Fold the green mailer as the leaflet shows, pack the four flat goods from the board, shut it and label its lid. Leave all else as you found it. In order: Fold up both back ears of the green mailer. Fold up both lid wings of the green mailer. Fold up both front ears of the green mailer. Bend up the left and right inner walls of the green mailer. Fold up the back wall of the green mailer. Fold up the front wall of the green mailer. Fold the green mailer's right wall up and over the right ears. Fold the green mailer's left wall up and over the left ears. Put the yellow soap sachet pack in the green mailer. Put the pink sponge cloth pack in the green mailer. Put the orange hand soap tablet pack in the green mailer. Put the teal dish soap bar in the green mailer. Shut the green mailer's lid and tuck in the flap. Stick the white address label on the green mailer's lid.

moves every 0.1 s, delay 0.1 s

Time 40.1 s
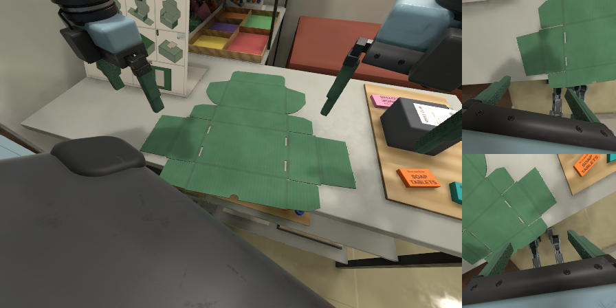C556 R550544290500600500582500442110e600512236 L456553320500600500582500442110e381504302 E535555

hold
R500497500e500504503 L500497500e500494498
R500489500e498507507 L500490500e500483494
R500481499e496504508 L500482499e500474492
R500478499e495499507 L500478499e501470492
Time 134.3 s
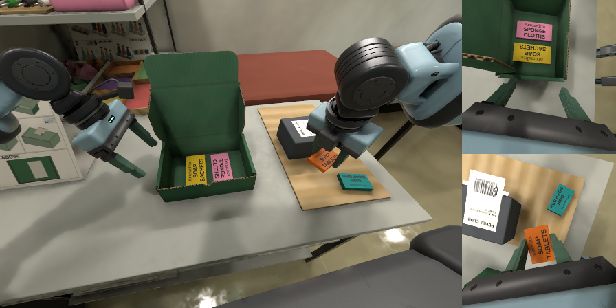C549 R558579316520597515563499422044e622520286 L453578314542591500501500400086e380537255 E487548

R479499506501473501500e491497506
R478500505500472500500e492495506
R477499505500472500500
R475500504500473501500
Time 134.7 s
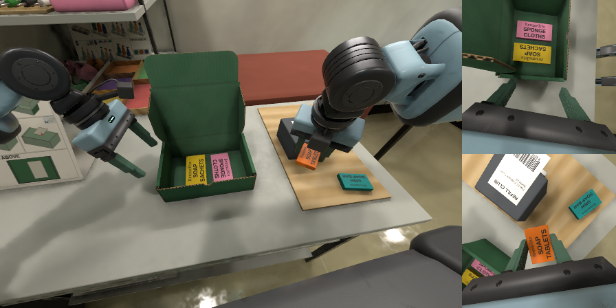C549 R549578319512597522589499455044e618519289 L453578314542591500501500400086e380537256 E487548

R471499504500473501500
R467499503500473500500
R456499502500474500500e472494517
R447500500500476501500e462493520
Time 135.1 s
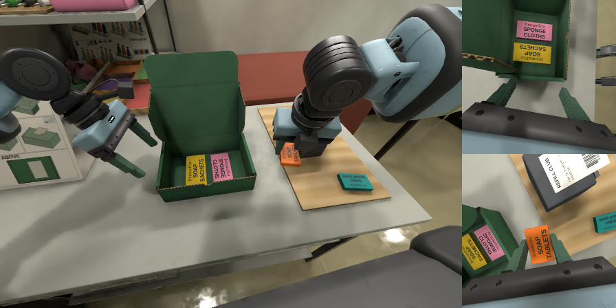C549 R535578320502597524600500494044e612519294 L453578314542591500501500400086e380537256 E487548

R439500497500483501500e451492522
R436501494500491501500e442493521
R434501493e437495518
R435501493501499500500e436497513
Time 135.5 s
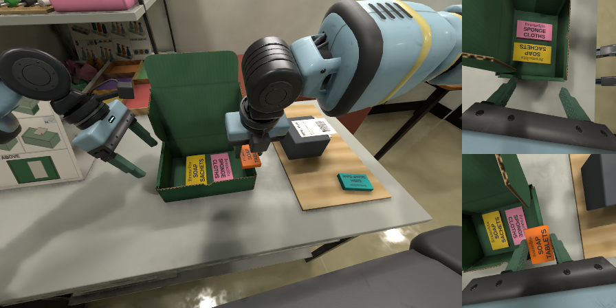C549 R509578319496597524599500516044e591516303 L453578314542591500501500400086e381537255 E487548

R437503497e437500508
R443506504e442503503
R455514514
R468524521
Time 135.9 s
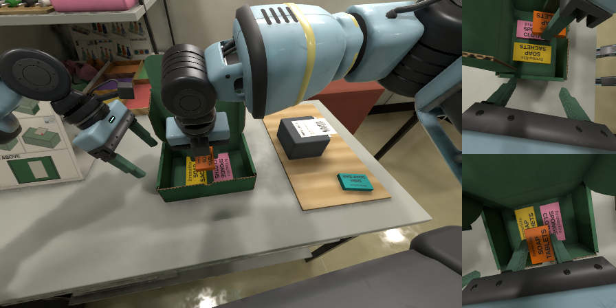C549 R481581320496597524599500516044e560517307 L453578314542591500501500400086e381537256 E487548

R484536516
R496543506
R501534501e497516503
R501519500
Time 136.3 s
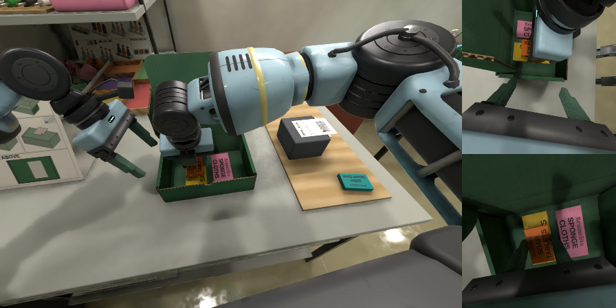C549 R476596324496597524599500516044e554525309 L453578314542591500501500400086e380537255 E487548

R500507500
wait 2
R501500500
R501500500500500500514
R500499500500500500512
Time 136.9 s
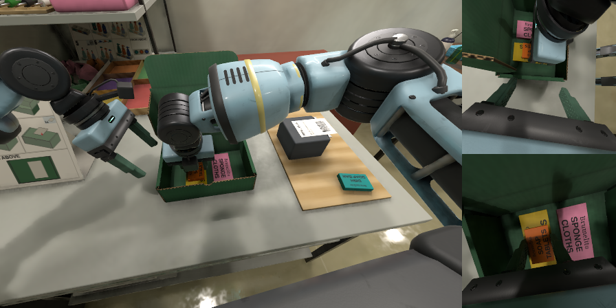C549 R476599324496597525599500516044e554527309 L453578314542591500501500400086e380537255 E487548

R500495500
R501476498
R505457496500501500500
R520455496500505500500e521473496
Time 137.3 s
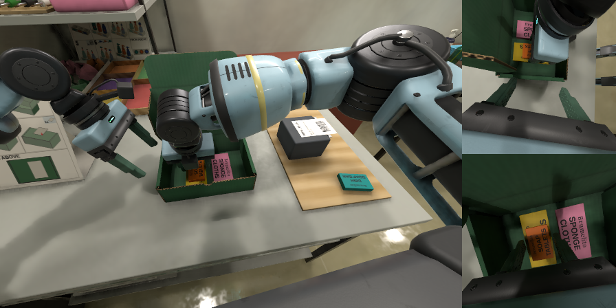C549 R477592323496597525599500516056e556522308 L453578314542591500501500400086e381537255 E487548

R538466498499509500500e536475496
R554481500499513500500
R564492501500516500504
R568497501500517499500
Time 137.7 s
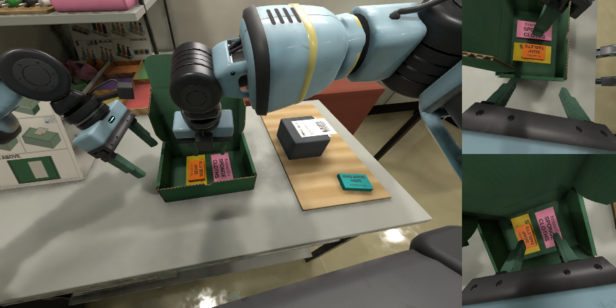C549 R495579322499597525600501501056e575515307 L453578314542591500501500400086e381537255 E487548

R568498501499518499500e557496487
R567499500499522499500
R564500498499525499500
R557501496499527499500
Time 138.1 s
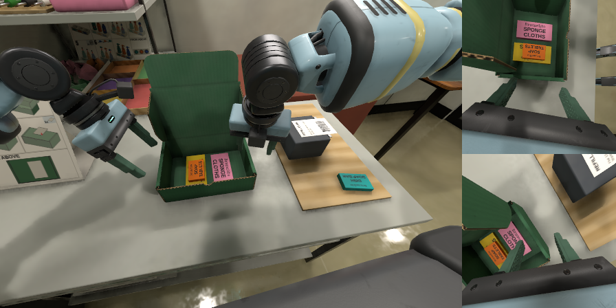C549 R520578322505597524597501476060e594514302 L453578314542591500501500400086e380537255 E487548

R549501495500528499500e533502484
R544501495500528499500e528501484
R541501494500528499504e526504485
R538502493499528499500e525504485
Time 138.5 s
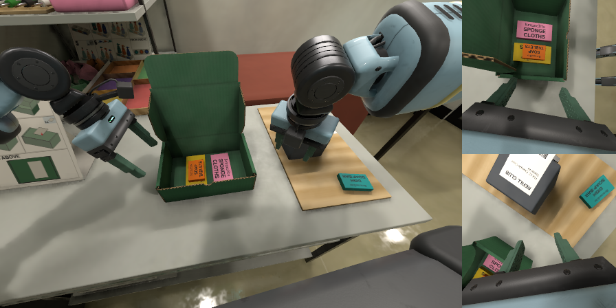C549 R542578320515597520580500439060e610516295 L453578314542591500501500400086e380537255 E487548

R536502493499528500500
R536501493500528499500
R536501493500527499500
R535501493500527499500
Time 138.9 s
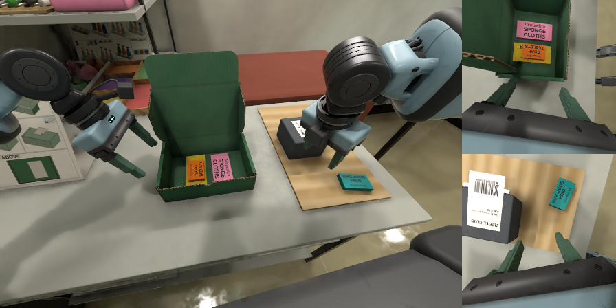C549 R559579317522597511547500412064e620519288 L453578314542591500501500400086e380537255 E487548

R536501493500527500500
R535501493500527500500
R533501493499526499500e518508481
R520501496499516499500e509503489
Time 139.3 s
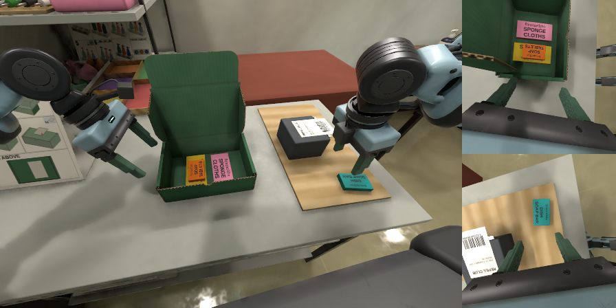C549 R574580314524597502508500400064e630524279 L453578314542591500501500400086e380537255 E487548

hold
hold
hold
R512517498500501500500
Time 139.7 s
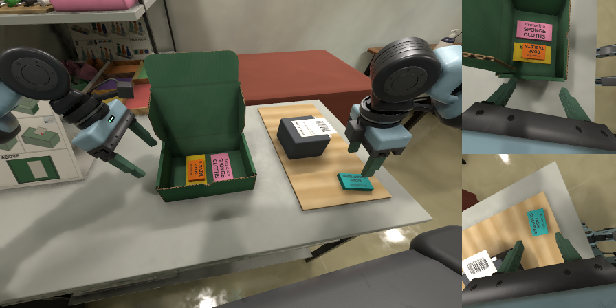C549 R579580313525597497494499400064e632524276 L453578314542591500501500400086e381537255 E487548

R524535497500502500500
R529544497500502500500
R526541497501502500500
R516530497
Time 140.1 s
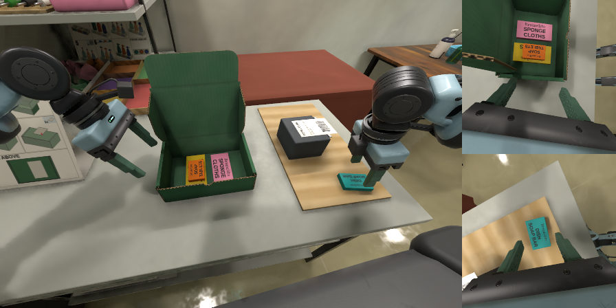C549 R587592312525597496492498400064e637531271 L453578314542591500501500400086e380537255 E487548

R506518498
R500508500
hold
hold
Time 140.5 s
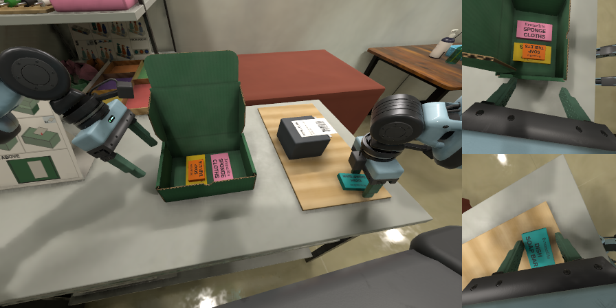C549 R592601311525597497491499400064e639535268 L453578314542591500501500400086e380537255 E487548

R500499500500500500476
hold
hold
hold
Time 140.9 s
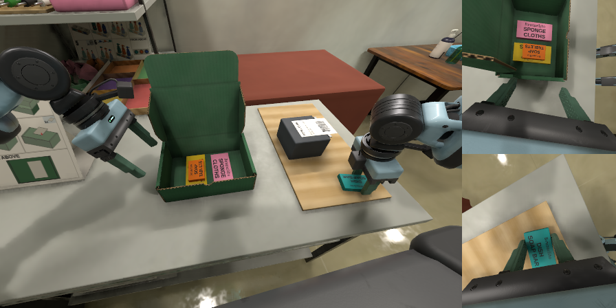C549 R592601311525597497491499400047e639535268 L453578314542591500501500400086e380537255 E487548

R500499500
R500495500
R500487500500500500491
R501473501
